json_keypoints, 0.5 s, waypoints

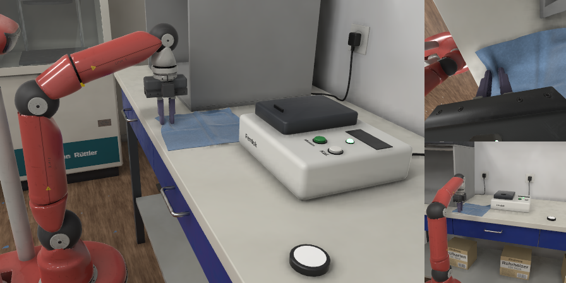R 382 19 913, 0 0 -100, 100 -6 0, 16. Camera 134 -1031 1315, 31 86 -40, 94 -34 0
{"arm": {"points": [383.0, 19.4, 1033.4, 364.3, 20.5, 913.5, 400.6, 18.2, 913.3]}}

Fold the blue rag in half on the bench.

{"arm": {"points": [386.6, 17.8, 1031.4, 371.0, 19.0, 911.5, 401.5, 17.0, 911.4]}}
